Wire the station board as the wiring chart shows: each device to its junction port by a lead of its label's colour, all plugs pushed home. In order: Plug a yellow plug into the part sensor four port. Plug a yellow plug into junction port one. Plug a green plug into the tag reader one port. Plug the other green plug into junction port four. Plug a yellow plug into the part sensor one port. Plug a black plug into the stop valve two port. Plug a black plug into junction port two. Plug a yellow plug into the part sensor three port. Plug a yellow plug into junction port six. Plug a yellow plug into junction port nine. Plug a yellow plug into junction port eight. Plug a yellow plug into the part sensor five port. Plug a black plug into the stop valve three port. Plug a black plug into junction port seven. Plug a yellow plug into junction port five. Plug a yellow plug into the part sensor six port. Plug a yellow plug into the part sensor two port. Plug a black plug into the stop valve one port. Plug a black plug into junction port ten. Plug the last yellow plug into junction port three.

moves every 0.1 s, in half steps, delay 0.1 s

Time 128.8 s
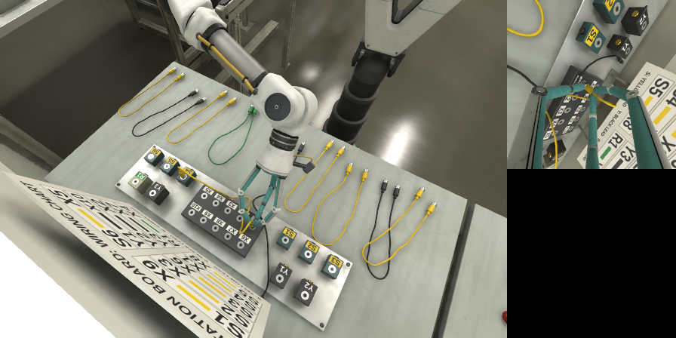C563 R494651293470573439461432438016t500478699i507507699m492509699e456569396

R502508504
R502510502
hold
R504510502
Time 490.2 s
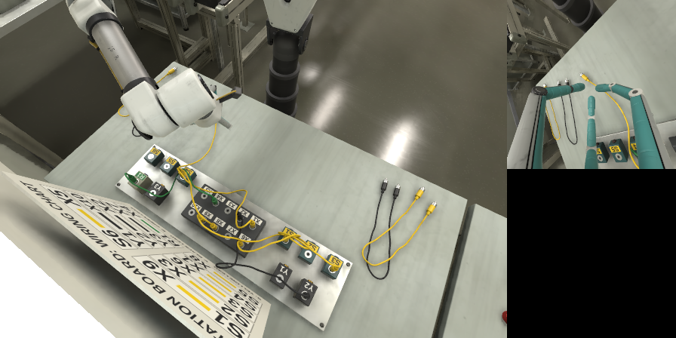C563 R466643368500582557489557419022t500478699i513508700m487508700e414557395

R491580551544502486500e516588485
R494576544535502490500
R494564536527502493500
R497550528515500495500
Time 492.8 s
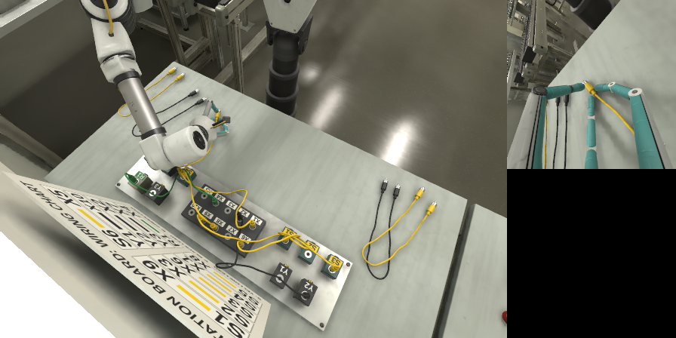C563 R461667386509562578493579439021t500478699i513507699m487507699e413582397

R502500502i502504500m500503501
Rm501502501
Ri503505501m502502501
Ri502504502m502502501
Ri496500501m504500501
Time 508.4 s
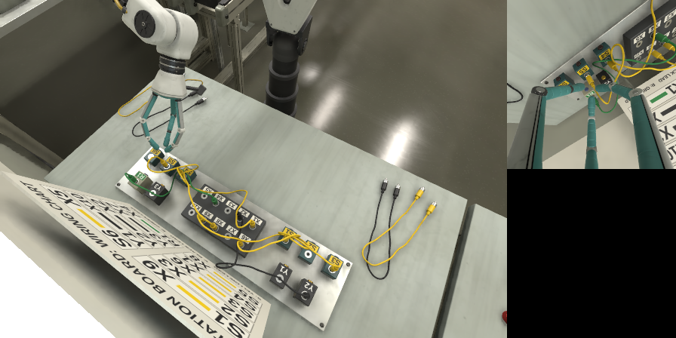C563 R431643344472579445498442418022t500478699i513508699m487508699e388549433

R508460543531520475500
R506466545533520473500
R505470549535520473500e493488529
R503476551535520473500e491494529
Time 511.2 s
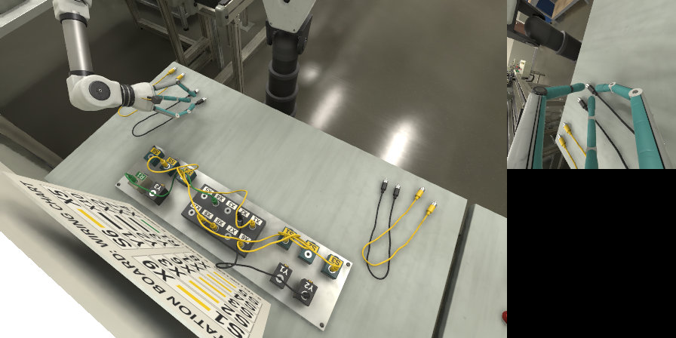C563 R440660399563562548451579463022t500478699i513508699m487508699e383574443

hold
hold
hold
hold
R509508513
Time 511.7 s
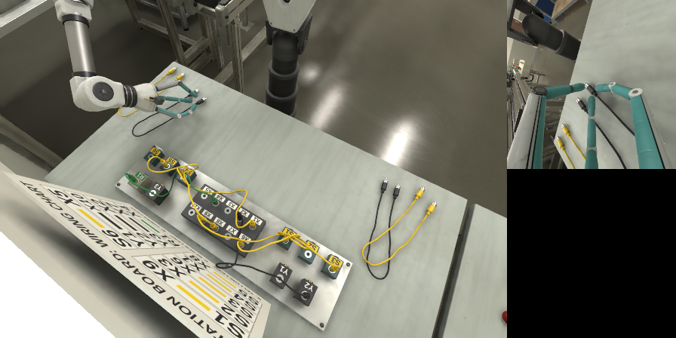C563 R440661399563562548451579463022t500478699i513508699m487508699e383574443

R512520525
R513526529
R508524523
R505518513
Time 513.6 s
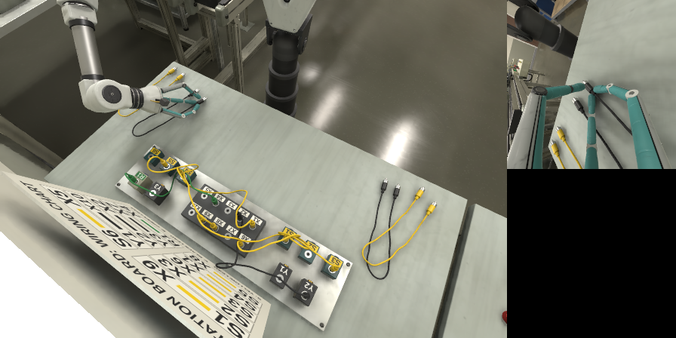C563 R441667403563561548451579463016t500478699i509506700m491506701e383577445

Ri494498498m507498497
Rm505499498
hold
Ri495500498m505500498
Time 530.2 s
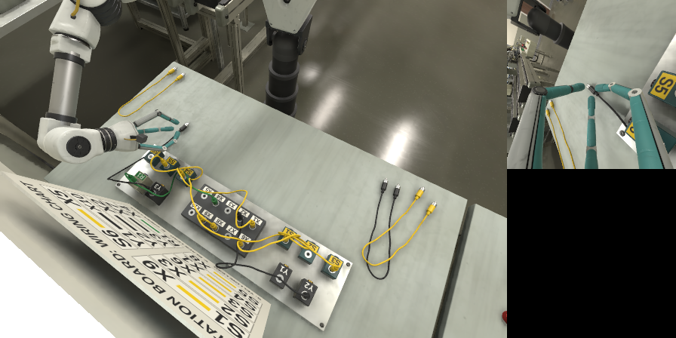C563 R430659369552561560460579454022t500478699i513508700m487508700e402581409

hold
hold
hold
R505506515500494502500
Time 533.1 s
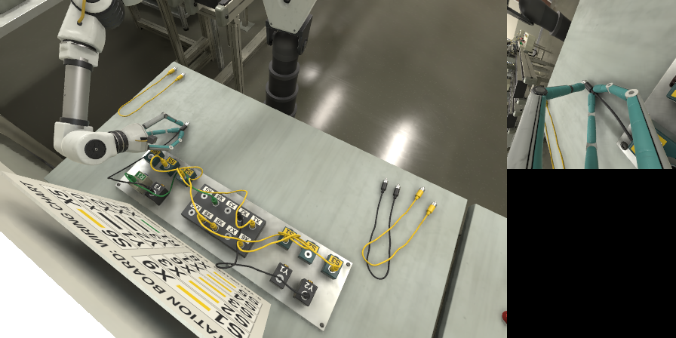C563 R430668374549561562462579452015t500478699i510505700m492505701e401584410

Rm506496497
Ri491499497m509498497
Ri490500497m510500497
Rm510501497
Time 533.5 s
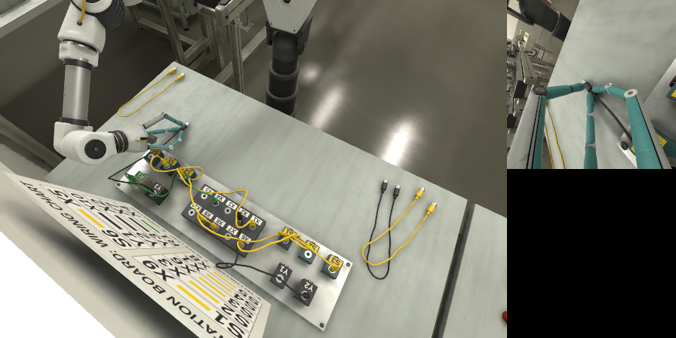C563 R430668374549561562462579452014t500478699i508504700m492502700e401584410

hold
hold
hold
R502482496498500502500
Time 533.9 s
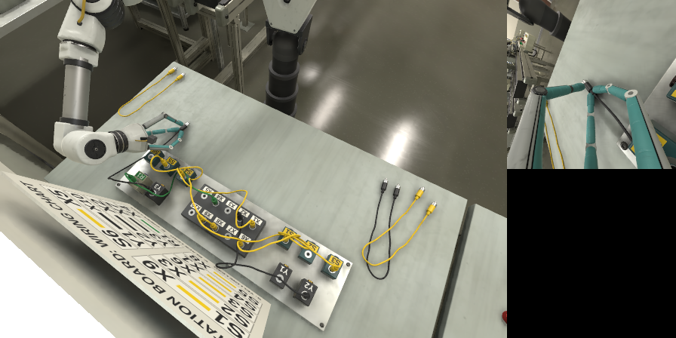C563 R430667374549561562462579452014t500478699i508505700m492503700e401584410

R501462492494498503500
R497430488483494508500
R497404486473492511500e464414535
R496388481464490516500
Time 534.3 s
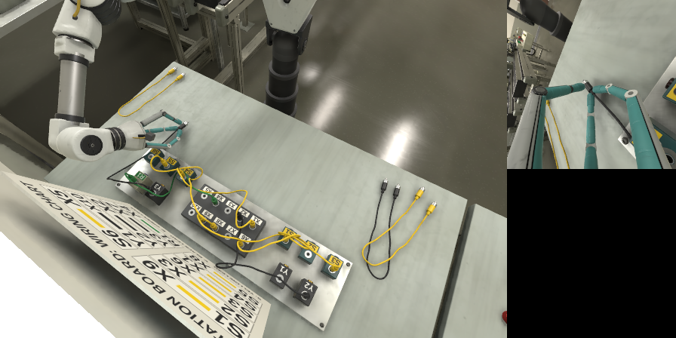C563 R430663372547564561461577449014t500478699i508505700m492503700e400580411

R498382480462488518500
R499384474462488518500
R499386470462488518500
R501390466462488518500e488422537
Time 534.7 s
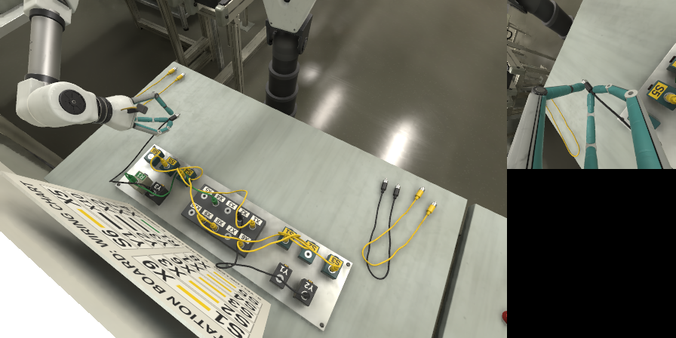C563 R428645368536580548458559431014t500478699i508505700m492503700e393563419

R504392462460488518500e492424535
R510392459460488518500e497428530
R515394455460488516500e501436526
R523400450462486516500
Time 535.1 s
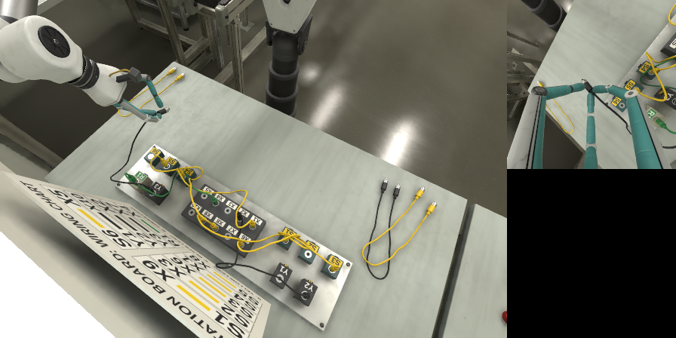C563 R427628360524593529458537417014t500478699i508505700m492503700e392550426

R530410447462488518500
R539416438460488518500
R545424434460488518500
R551432431460488518500
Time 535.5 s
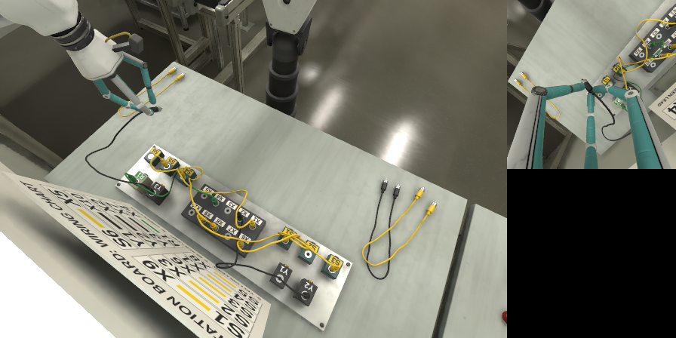C563 R431613350513599509462513408014t500478699i508505700m492503700e393540428

R557444429460488518500
R566456428460488520500e522462484
R572466429458486518500e524466480
R578476427458486518500
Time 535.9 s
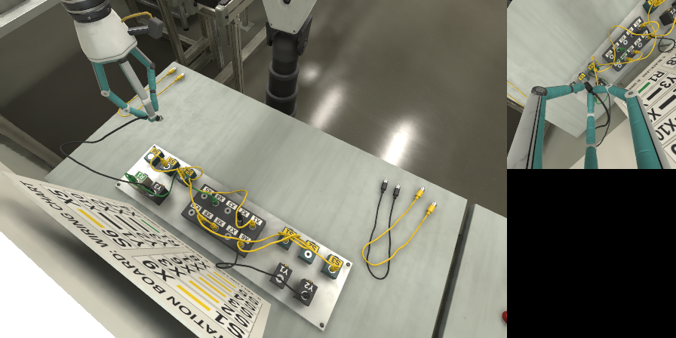C563 R439603336502599486469487406014t500478699i508505700m492503700e397533425

R580486426460488518500
R580498426460488518500
R582506426460488518500
R582516428458486518500
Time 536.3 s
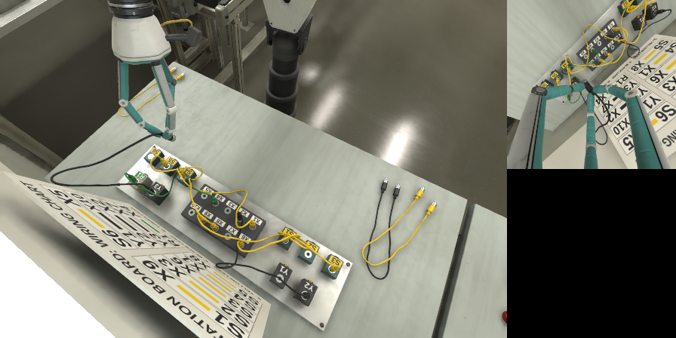C563 R451600322494593463479463410014t500478699i508505700m492503700e403528419

R580526430460488518500e545490450
R578540427469490513500e552500439
R576552423481494508500
R570566425
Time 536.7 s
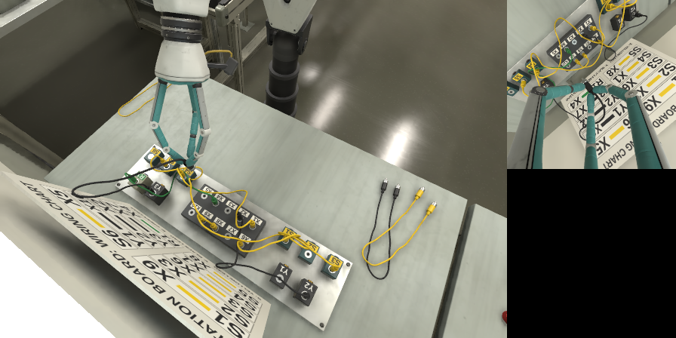C563 R464603308488581443490442419014t500478699i508505700m492503700e411526410

R563582430496498502500
R550594441
R539604450
R526612460
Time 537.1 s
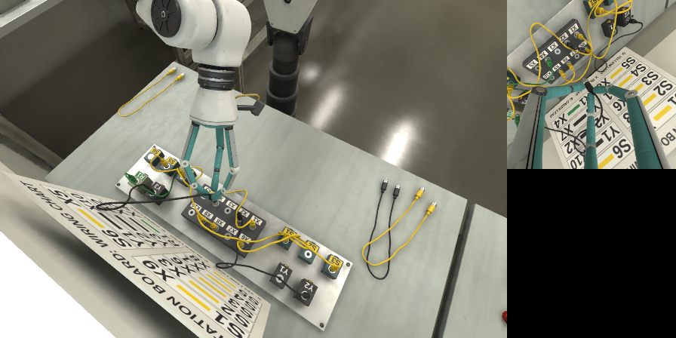C563 R474616295488579440492439421014t500478699i508506700m492503700e422533397

R517614468
R511604475
R508586481
R505564486
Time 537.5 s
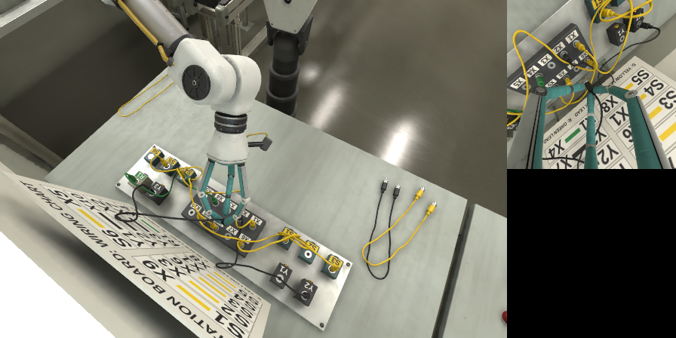C563 R478635289488579440492439421014t500478699i508506700m492503700e427544389

R505544490
R503526494
R502516496
hold
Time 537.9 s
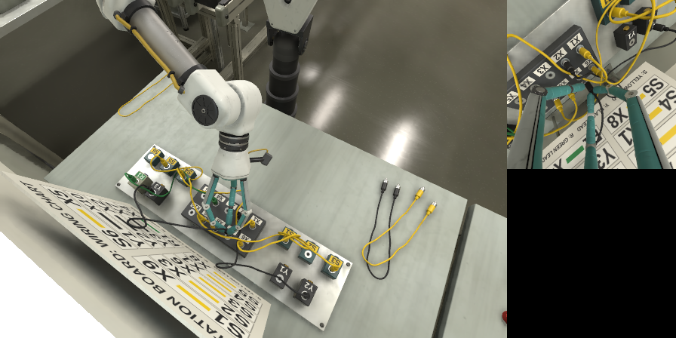C563 R478645286488579440492439422014t500478699i508506700m492503700e429550386

hold
R502498502
hold
hold
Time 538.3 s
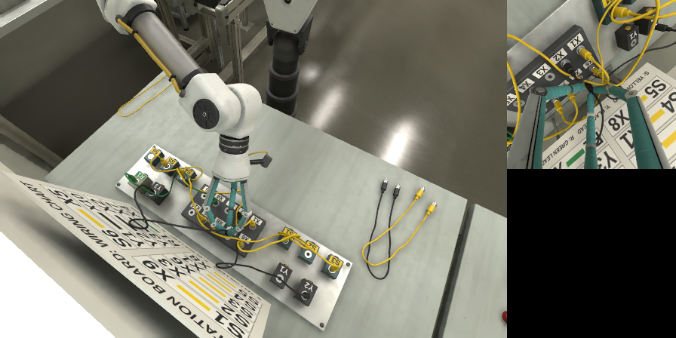C563 R478646286488579440492438422014t500478699i508506700m492503700e429551386

hold
R502498500502498504500
R500498500503492506500
R498498500505486511500
R496498502505484513500
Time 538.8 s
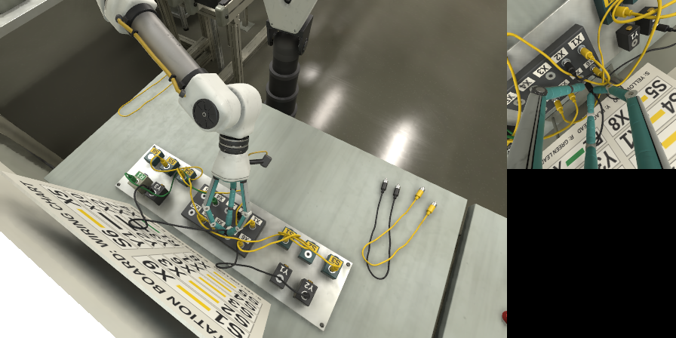C563 R478646286488579440494439421014t500478699i508506700m492503700e429550386

R496500502505486511500
R498504502
R502506502
R502506502
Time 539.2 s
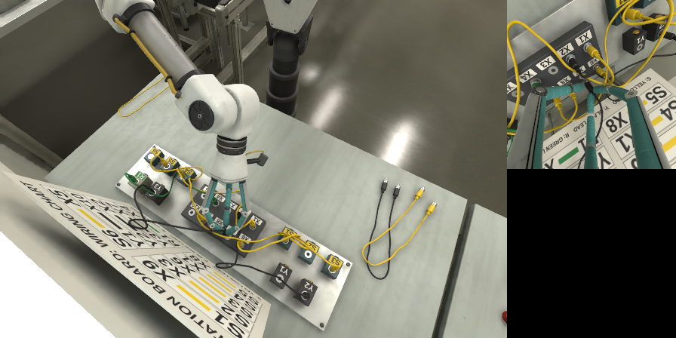C563 R477646286488580441504441419014t500478699i508506700m492503700e429550386

R502506502500500502500
hold
R504504500
R504504500
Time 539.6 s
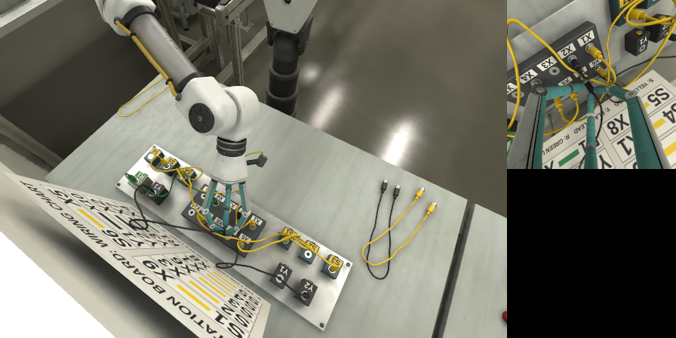C563 R477648286487580441504441419014t500478699i508506700m492503700e429551386

hold
R504504502
hold
R504504500
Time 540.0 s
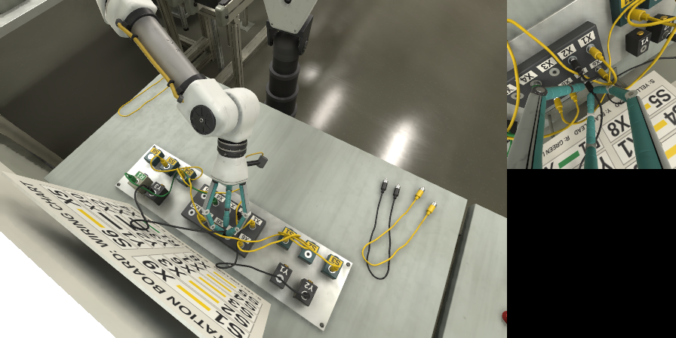C563 R477649286487580441504441419014t500478699i508506700m492503700e430551386

R502502500
R502504500
hold
hold
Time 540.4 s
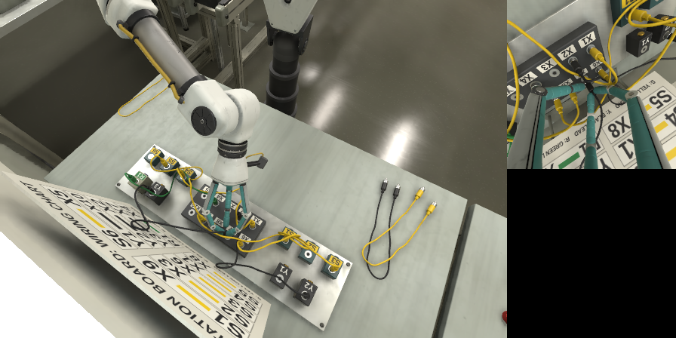C563 R477649286487580441504441419014t500478699i507507700m492503700e430551385

hold
R504504502
R504508504
R504510504
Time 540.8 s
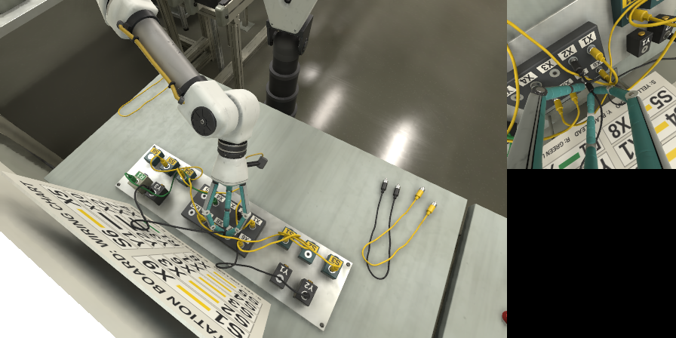C563 R477650286487580441504441419014t500478699i507508700m492503700e430552385

R504510504
R504510504e502502498
R506510505
R506508503
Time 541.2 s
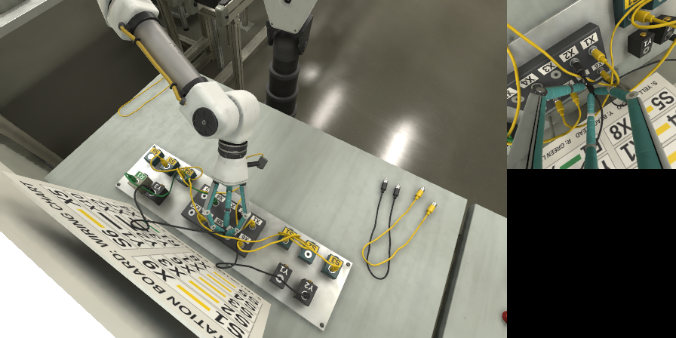C563 R477651287487580441504441419016t500478699i506510700m492504700e430552385

Ri493495497
hold
Rm511497496
Ri493493497m506497498
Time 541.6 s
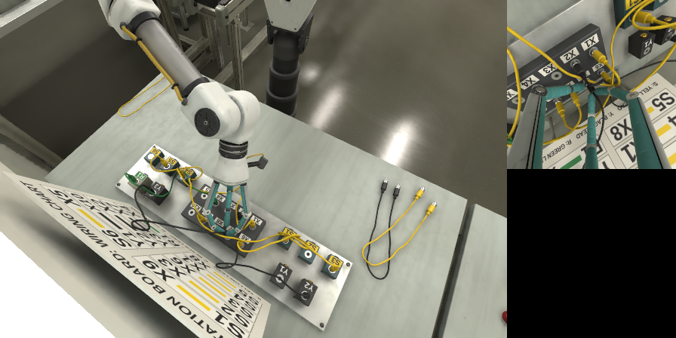C563 R477651287487580441504441419017t500478699i506511700m491505700e430552385

hold
hold
R504508502
R504510504
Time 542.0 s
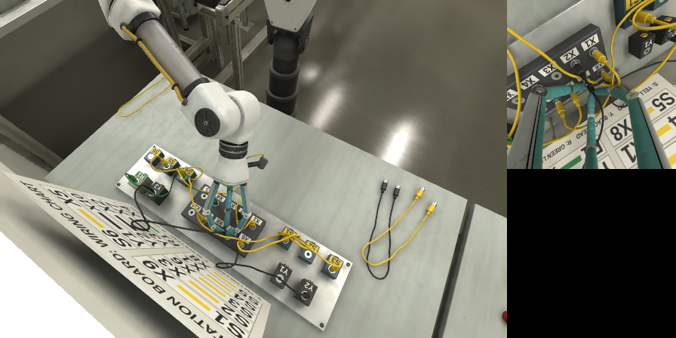C563 R477651287487580441504441419017t500478699i506510700m491505700e430552385

R506512505
R506514505
R506514505
R506516505
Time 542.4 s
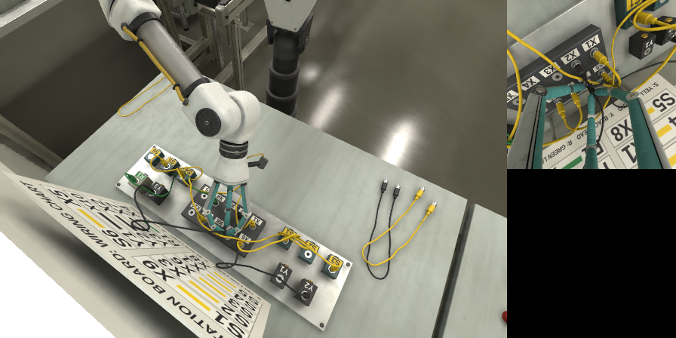C563 R477652287487579441504441420018t500478699i505511700m490506700e430552385

R506516505
R506516503
hold
hold
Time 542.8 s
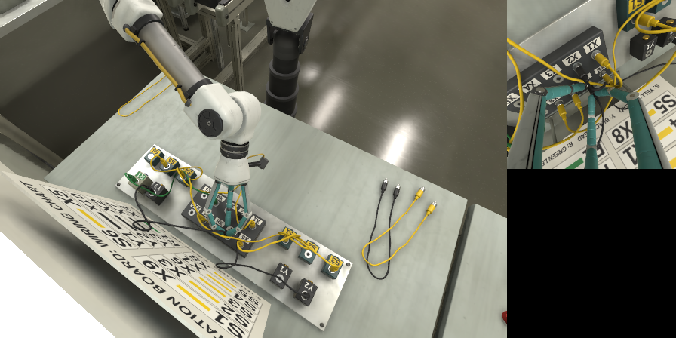C563 R477653287487579441505441420018t500478699i505511699m489506700e431552385

hold
R504506500
R502500498
R502496496
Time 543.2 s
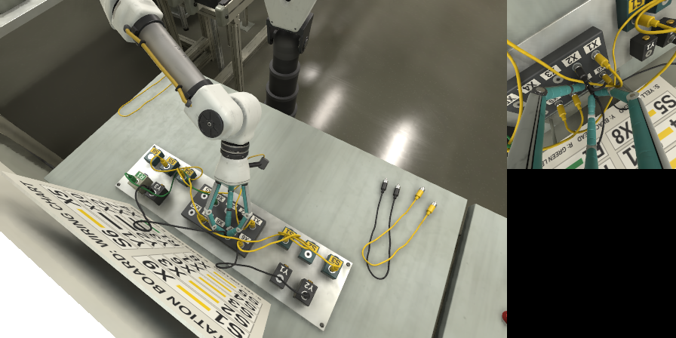C563 R477653287487579441505441420018t500478699i505511699m489506700e431552385

R502492496
R502490496
R502488498
R502488498
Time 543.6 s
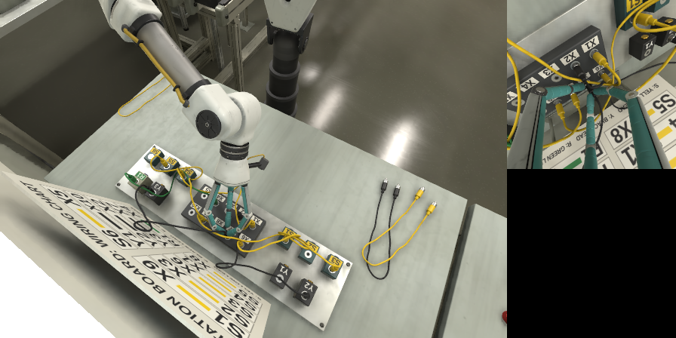C563 R477652287487580441505441419015t500478699i506507699m490502700e431552385

R502488500i494497498
Rm505501499
Ri494497498
Ri495497498m504500499
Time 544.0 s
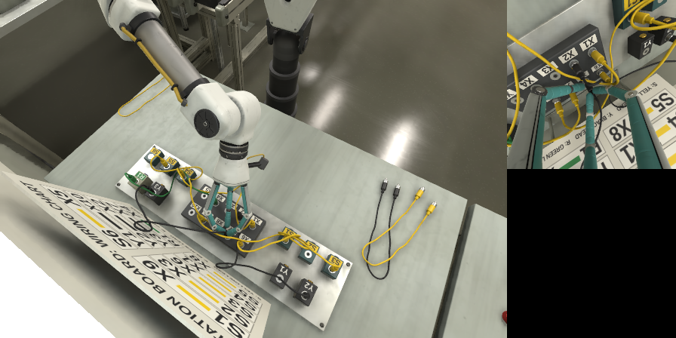C563 R477651286487580441504441419013t500478699i506505699m492501699e430551385

R502496500m503500499
Rm502500500
hold
Ri503502499m497502499
Rm497503499
Ri503503499
Ri505503500m495504500
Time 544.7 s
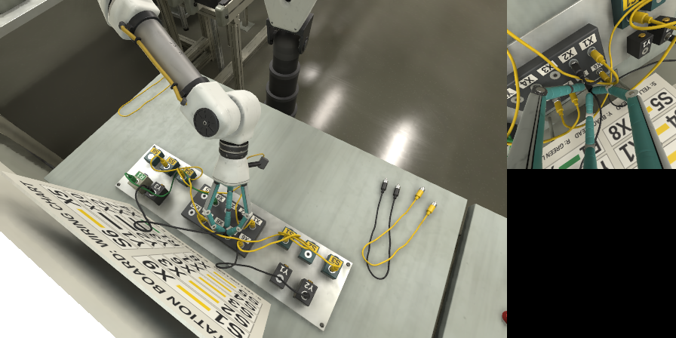C563 R477650286487580441504441419014t500478699i507505698m490501698e430551385

Ri505502501m497503501
Rm498503501
Ri502500501m500503501
hold
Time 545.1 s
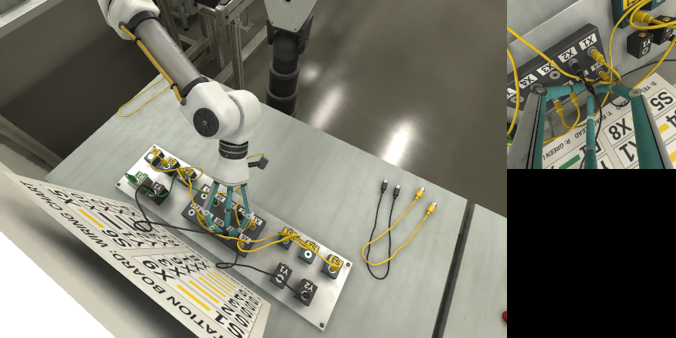C563 R477650286487580441504441419022t500478699i512508699m486507699e430551385

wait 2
R503484506
R504466517
R501436534
R497418554
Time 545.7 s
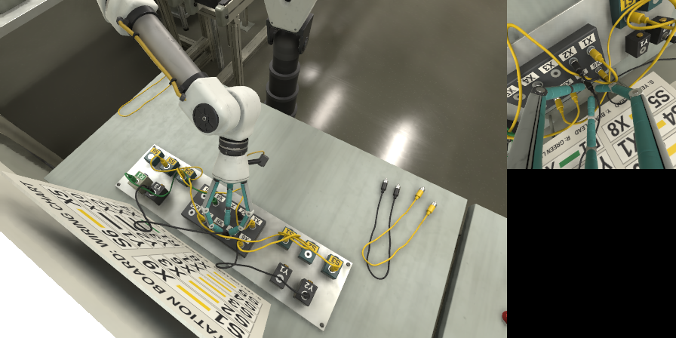C563 R477647288487580441504441419022t500478699i513508699m487507699e430550386

R487410569
R478416582502500498500
R471424590511504495500
R462430595519508492500
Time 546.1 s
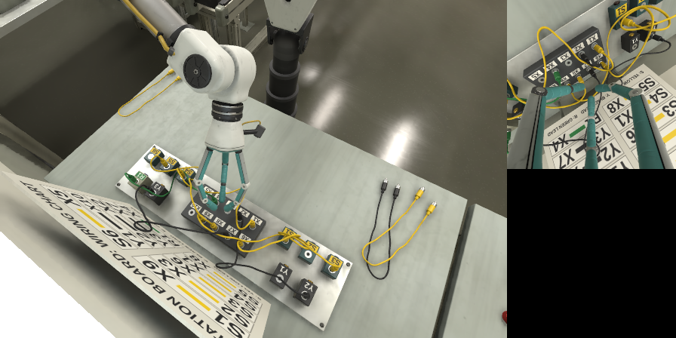C563 R475633299488580441504441419022t500478699i513508699m487507699e423539393

R458438596527510489500
R452444600531512487500
R448454599533512487500
R446464599536514486500e445490569
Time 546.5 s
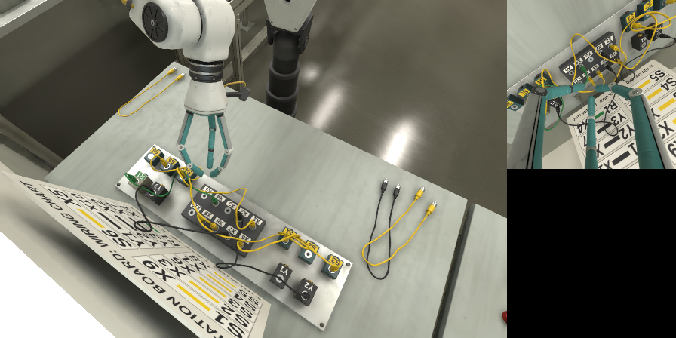C563 R467624316490588454496453412022t500478699i513508699m487507699e412533405

R448470599536514486500
R448474599536514486500
R448480599534512485500
R446486599534512485500
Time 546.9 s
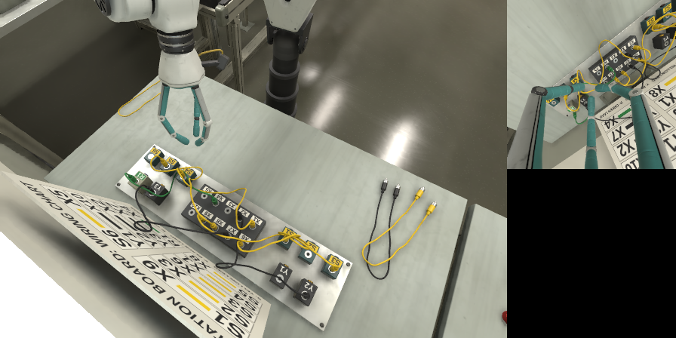C563 R457619335495596473485472405022t500478699i513508699m487507699e403531416

R444492601536512486500
R441498603536514486500e457520566
R441502603536514486500
R443506603533514487500
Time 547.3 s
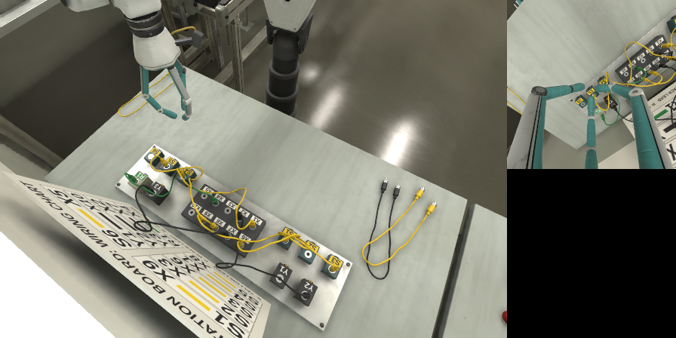C563 R448618353502600492477493403022t500478699i513508699m487507699e395534428

R443512603533512487500
R445516603533512487500
R446520601534514485500e471534563
R448522599536514486500e476532562
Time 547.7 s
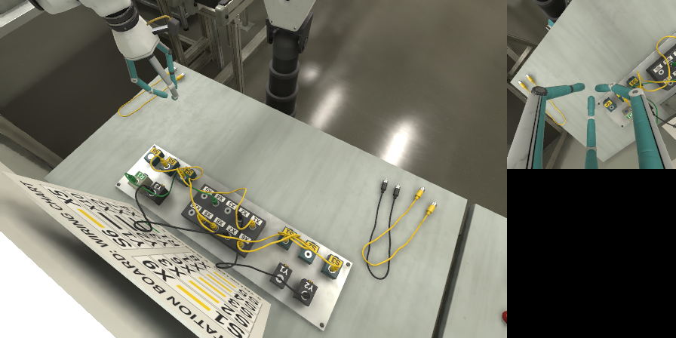C563 R438621371511599511470513406022t500478699i513508699m487507699e388539440

R448528597536514486500e478534558
R446532595533512487500e478540558
R448540597533512487500e480542556
R450546599533512487500e482544556
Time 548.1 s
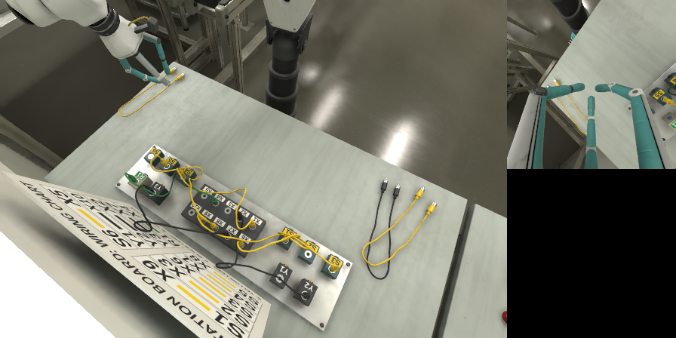C563 R429625389520594528464534413022t500478699i513508699m487507699e384545450

R452550600534514485500e484544555
R452554596534514485500
R456558592534512485500
R461564590533512487500
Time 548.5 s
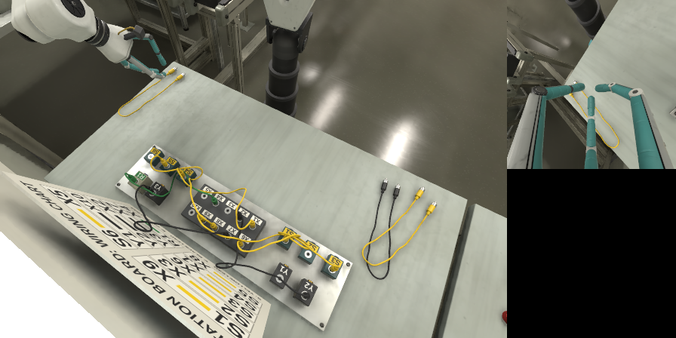C563 R421634407531584544462553425022t500478699i513508699m487507699e381552459

R463570587533512487500
R465576585533512487500e496554520
R465584583533512487500e497558512
R470586577531512487500e498556502
